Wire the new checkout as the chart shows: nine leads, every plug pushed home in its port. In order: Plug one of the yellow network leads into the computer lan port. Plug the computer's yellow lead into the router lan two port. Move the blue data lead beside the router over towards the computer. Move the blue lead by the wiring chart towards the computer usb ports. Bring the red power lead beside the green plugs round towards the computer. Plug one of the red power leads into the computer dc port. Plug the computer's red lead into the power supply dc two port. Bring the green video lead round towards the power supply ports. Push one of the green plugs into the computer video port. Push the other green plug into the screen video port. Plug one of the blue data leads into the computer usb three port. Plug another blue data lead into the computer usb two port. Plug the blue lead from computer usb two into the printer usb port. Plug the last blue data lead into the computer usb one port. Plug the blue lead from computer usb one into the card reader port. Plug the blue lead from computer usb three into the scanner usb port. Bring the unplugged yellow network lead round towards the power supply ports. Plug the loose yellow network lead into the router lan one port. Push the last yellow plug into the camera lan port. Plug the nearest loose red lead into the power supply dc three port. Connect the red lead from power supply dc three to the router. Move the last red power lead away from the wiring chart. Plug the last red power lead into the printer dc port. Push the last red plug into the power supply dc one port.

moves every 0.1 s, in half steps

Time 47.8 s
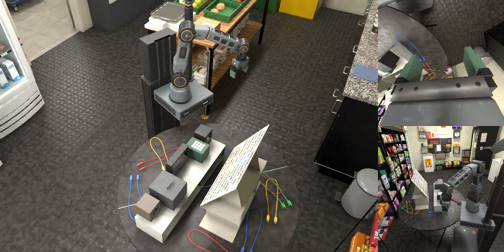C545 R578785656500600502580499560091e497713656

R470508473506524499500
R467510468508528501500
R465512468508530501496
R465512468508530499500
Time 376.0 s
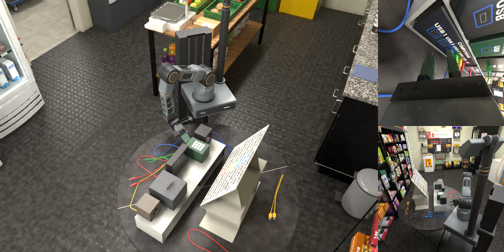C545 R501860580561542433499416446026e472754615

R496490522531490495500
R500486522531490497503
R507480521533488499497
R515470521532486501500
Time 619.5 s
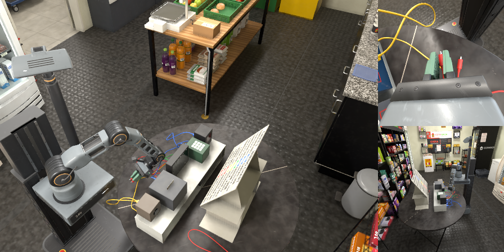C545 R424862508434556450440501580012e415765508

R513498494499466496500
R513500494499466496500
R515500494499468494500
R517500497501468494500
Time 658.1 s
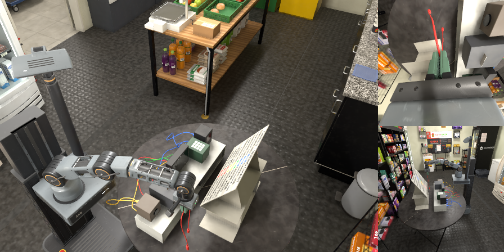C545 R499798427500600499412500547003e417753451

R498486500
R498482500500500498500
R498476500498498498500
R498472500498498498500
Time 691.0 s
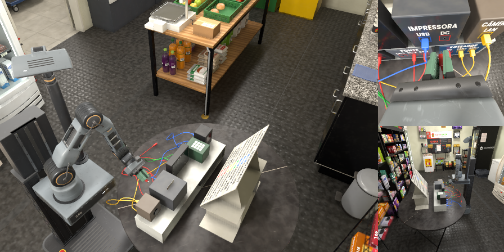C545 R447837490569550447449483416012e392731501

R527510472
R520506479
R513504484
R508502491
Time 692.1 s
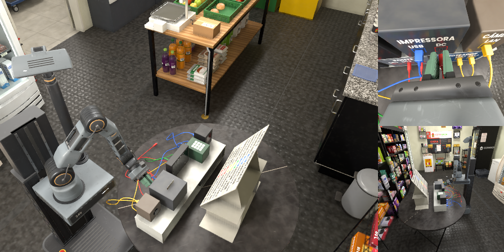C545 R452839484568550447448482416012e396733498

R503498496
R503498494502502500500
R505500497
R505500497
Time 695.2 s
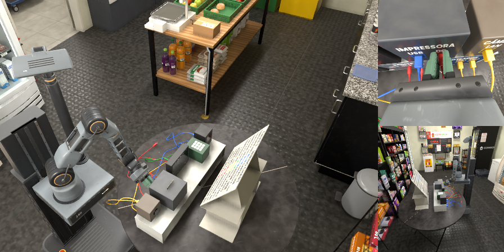C545 R454839482569550447448483416012e397733496

R494498501500502502514
R496498501500502502510
hold
hold
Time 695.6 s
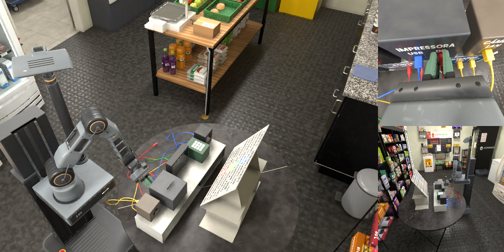C545 R454839482568550447447483417014e397733496

hold
hold
hold
hold
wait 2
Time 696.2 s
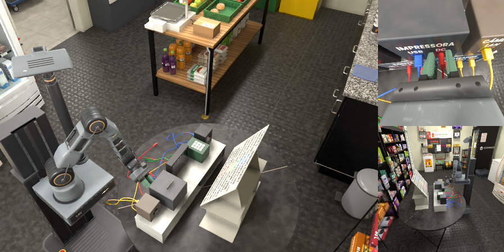C545 R454839483568550446447483417022e397733496

R495486507
R487472516502498500504
R482468534504492501500
R483472554504486501503
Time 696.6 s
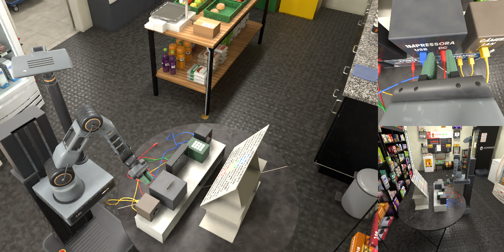C545 R451834487569551449450484415026e392729496

R488488571506480501500
R493502582508476501500
R496510586508472499500
R496514588506468499500
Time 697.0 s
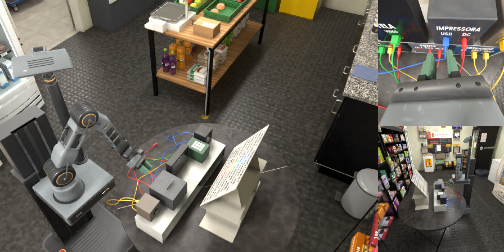C545 R449833504577553465466489407025e387728501

R496520588504468499504
R496524586504468499500
R498528589504466499500
R498530589504464499500
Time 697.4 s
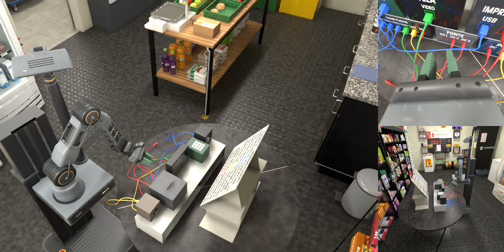C545 R449838524584553487490491401025e387732509

R496530586502466500504
R496530585502466498497
R496528585504464499500
R496526585504466499500
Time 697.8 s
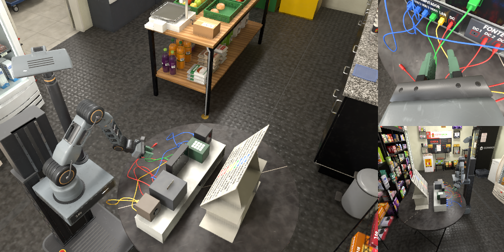C545 R448845543585552510516493401029e388739516

R496528585502466498507
R496530586502466500500
R496530585504468501500
R497532583504470503500
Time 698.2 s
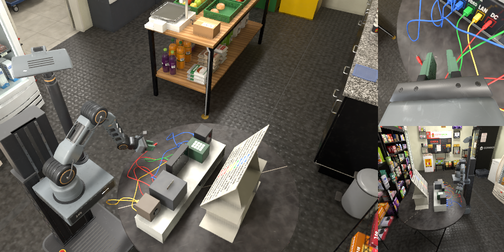C545 R448851563580552531539495408026e390746522

R500532577504474503500
R503530571504476503500
R500526561504480503500
R500524553504484503500
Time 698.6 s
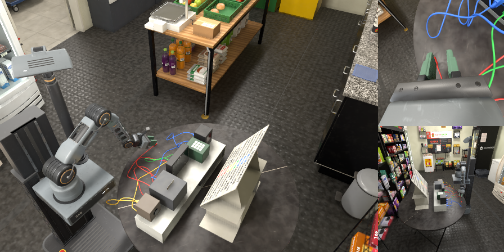C545 R448858579572552546555498417026e391755527

R500518540503486505500
R499512528502490502500
R500506514
hold
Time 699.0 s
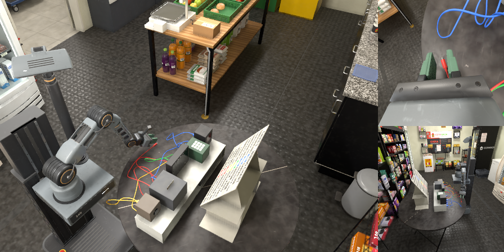C545 R448861585567553552561500421026e392759529

hold
hold
hold
R502508498
R502516498500498500500
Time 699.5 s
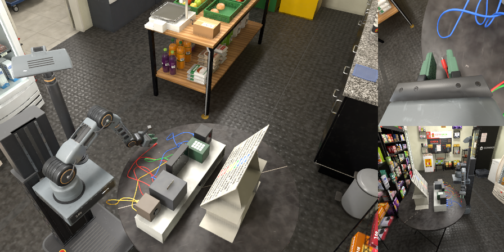C545 R448862585567553552561500421026e393759529

R502520498
R501522496
R501522496
R500524498500498502503
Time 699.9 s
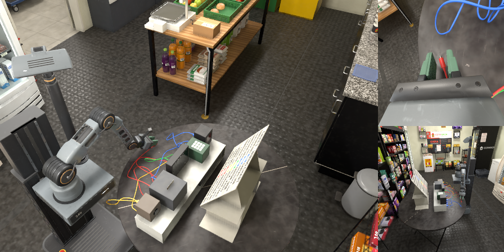C545 R448866585567553552562500421026e394763530

R500522500
R500518500
R498516500
R500514500500500500497
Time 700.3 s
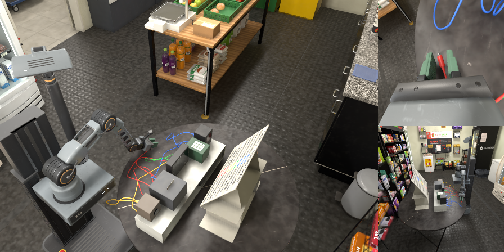C545 R448871585566553553562500422026e395767531

R500510500
R500508500
hold
hold
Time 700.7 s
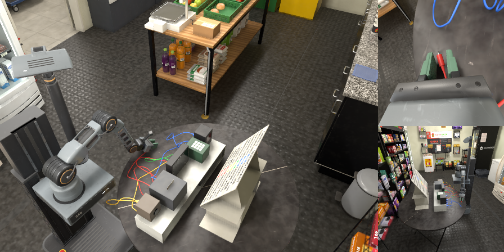C545 R448873585566553553562500422023e395768531

hold
hold
hold
R498500498500500500477
hold
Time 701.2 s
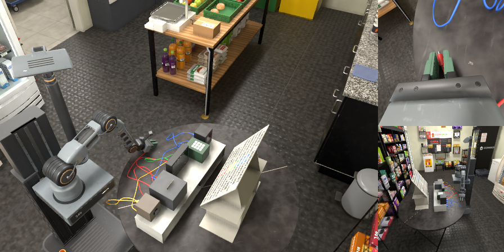C545 R448873585566553553562500422013e395768531

R500500500
hold
hold
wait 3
R498484498
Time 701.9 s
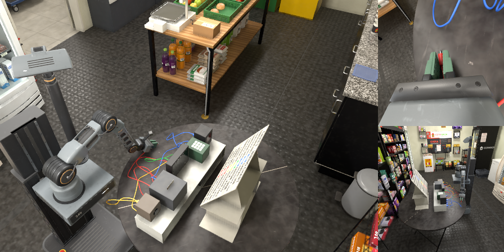C545 R448873585566553553562500422012e395768531

R497468493
R497458491500502500500
R496454487502506500500
R496458477502514500500
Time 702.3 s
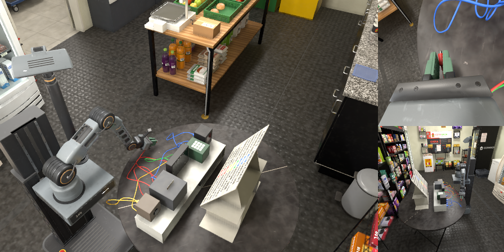C545 R447864583567553552561501421012e393760529

R497468467504522501500
R496478461506528501500
R497482457506532503500
R497484457506532503500
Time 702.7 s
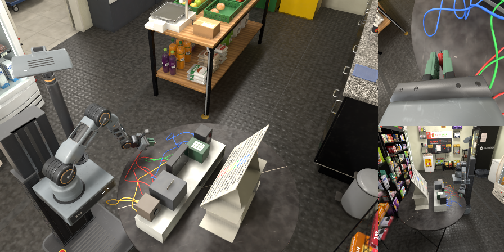C545 R446859574576552540544505410012e390754527

R499484457504532503500
R499486455504532503500
R497488453506532501500
R498492451506532501500
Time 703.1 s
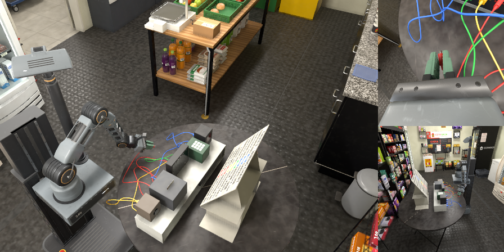C545 R446855564582552522521509403012e388750527

R500496451506532501500
R502498452506532499500
R502504450506532499500
R502508448506532499500
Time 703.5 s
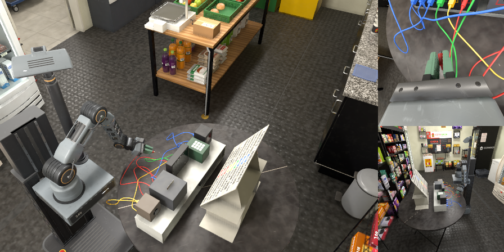C545 R446855553586552504496514401012e387750526

R502510448507530497500
R502510450507530497500
R504508450507532497500
R508510449506532499500
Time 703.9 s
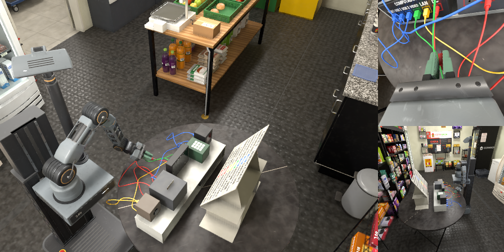C545 R446857542585550487473520406012e389752527

R512514449506530499500
R523518455507528497500
R533518461507524497500
R538516464507518497500
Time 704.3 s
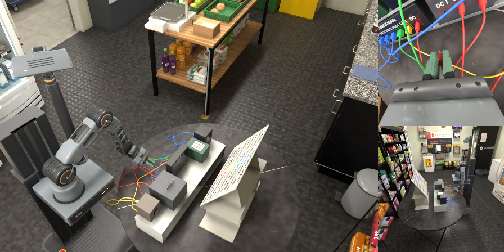C545 R451861532582550471454525415012e394755525

R540512466505512497500
R544506469502506498500
R544502469
R543500471
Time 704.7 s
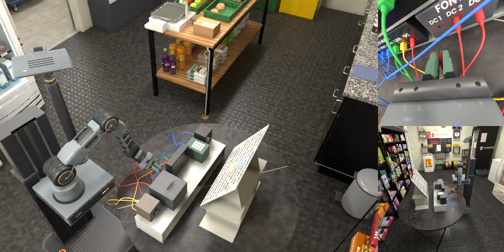C545 R461863524581550467450528418012e401758521

R541500474
R534498477
R530498480
R525498484
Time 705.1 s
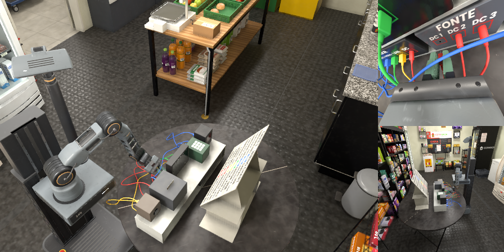C545 R469863519581550468450527418012e406758516

R518500487
hold
R500500498
hold
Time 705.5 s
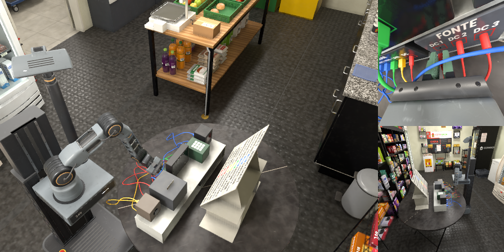C545 R471863517581550468450528418012e407759515

hold
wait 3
R502498498502502502500
R505496497502504502500
R505494495502504502500
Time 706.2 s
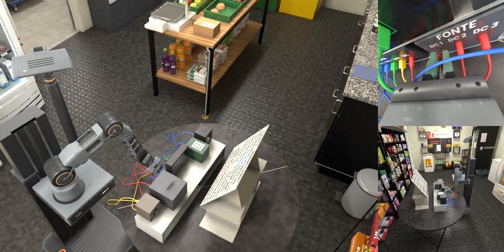C545 R471862517580551467449528419012e407758514

R503496496
R505498497
R505498497
R505500497
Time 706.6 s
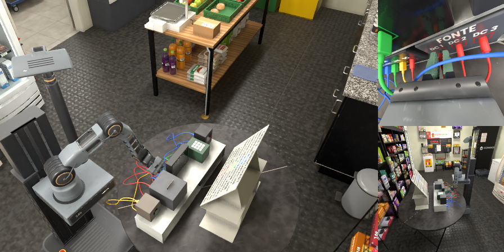C545 R472862516579551466448528419012e407757513

R507500495
R509500495
R509500495
R509500493
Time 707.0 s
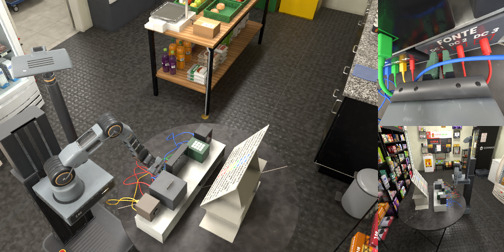C545 R473862516579552467448528419011e408757513

R509500493
R511502492498502498500
R511502492
R512502490
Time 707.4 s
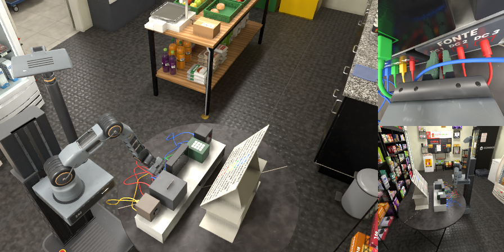C545 R474862515579551466448527419011e408758513

R512500490
hold
hold
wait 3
R507500493
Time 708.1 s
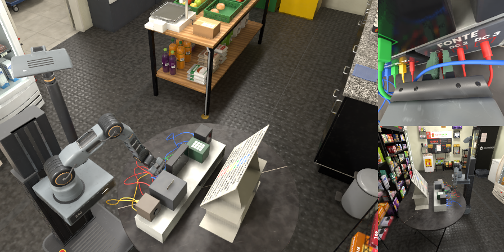C545 R474862515579552467448527419011e409758512

R505500495
R503500496
R500500498
R498500498
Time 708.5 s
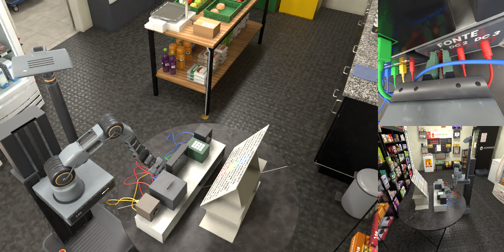C545 R474862515579551466448528419011e408758512

R498500500
R496500499
R494500501
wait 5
R496500501500500502515
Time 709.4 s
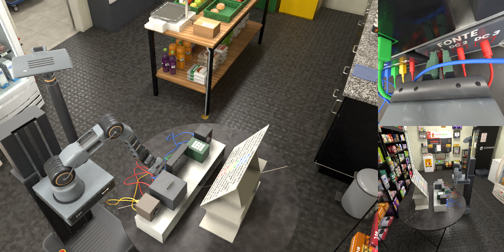C545 R474862515579550466448528419011e408758513

R496500499500500502511
hold
hold
hold
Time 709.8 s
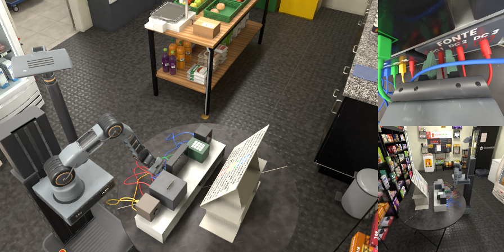C545 R473862515579551466447527419022e408758513

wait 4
R500500498
hold
hold
hold
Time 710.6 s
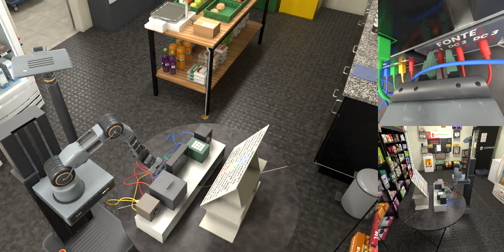C545 R473862515579551466447527419022e408758513

R487494504
R474490512
R460490522
R449490528498500500500
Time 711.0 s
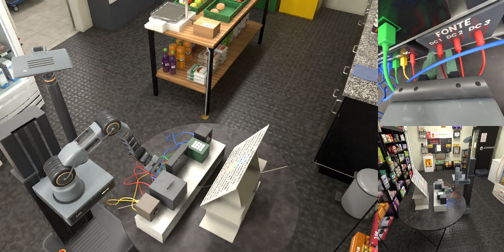C545 R467860518579551466447527419022e405756515

R444492531494498501500
R440496533493498503504
R440492533493500503500
R444484533491500503507
